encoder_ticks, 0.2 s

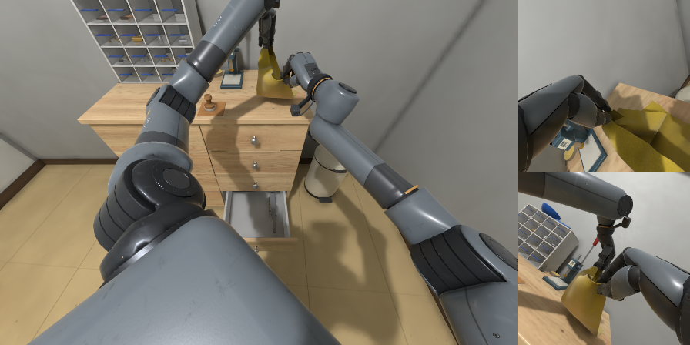R joints 75 -2 -62 61 -4 -6 70, 566 396 928, 32 75 -57, 23 53 82, 0, tips 16 40 124, 24 52 125, 6 53 125, -13 49 120. L joints 43 71 -5 83 50 -79 25, 649 551 970, 21 8 -97, -91 -35 -23, 0, tips 16 -38 124, 24 -53 125, 6 -51 125, -13 -48 121. Torso joints 414. Camera 104 54 1163, 44 44 -78, 71 -71 0
2905,2022,1345,2740,1997,1982,2843,0,16,40,124,24,52,125,6,53,125,-13,49,120,2542,2854,1992,2995,2617,1144,2334,0,16,-38,124,24,-53,125,6,-51,125,-13,-48,121,414

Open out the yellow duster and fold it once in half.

2983,2033,1320,2729,1992,1981,2932,1,18,55,119,23,43,122,6,47,123,-13,50,121,2582,2861,1990,2951,2628,1166,2286,0,18,-50,120,23,-45,123,6,-48,123,-13,-47,121,414
